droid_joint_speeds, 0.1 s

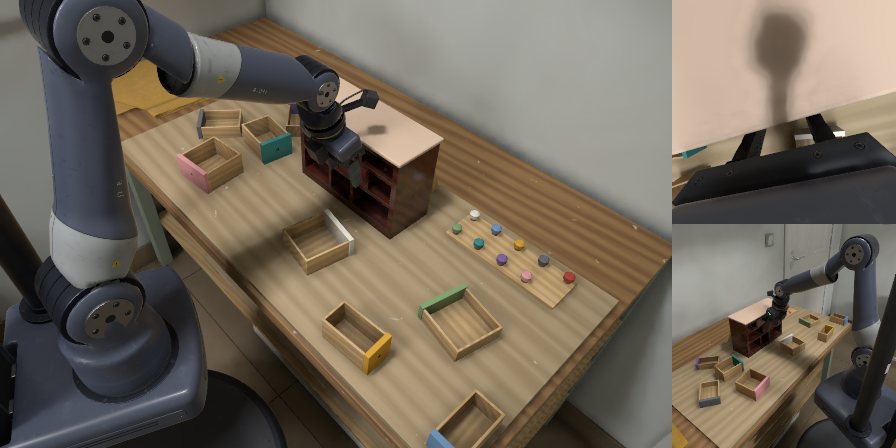R joints -22 23 95 0 43 2, 501 175 127, 31 12 -94, 34 -94 -1, 57. Torso joints 398. Base. Camera 225 -510 747, 25 65 -72, 94 -35 1

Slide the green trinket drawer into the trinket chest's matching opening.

[0.27, -0.33, 0.25, -0.25, 0.23, 1.07, 0.12, 0.000, 0.000, 0.000, 0.00]
